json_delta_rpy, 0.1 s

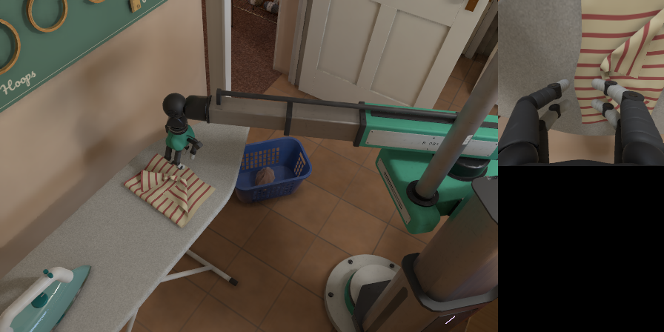R 311 825 943, 0 0 -100, -70 71 0, 32, tips 19 -24 146, 18 24 147, -18 24 147, -18 -24 147. Camera -599 818 2054, 60 -15 -79, -20 -98 3

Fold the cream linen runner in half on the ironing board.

{"arm": {"position": {"x": -4.3, "y": 2.9, "z": 0.0}, "rotation": {"roll": -0.3, "pitch": 0.4, "yaw": -1.5}, "grip": 0.24, "index": {"index_x": 0.0, "index_y": -1.8, "index_z": 0.0}, "middle": {"middle_x": 0.0, "middle_y": -2.1, "middle_z": 0.0}, "ring": {"ring_x": 0.0, "ring_y": 2.0, "ring_z": 0.1}}}
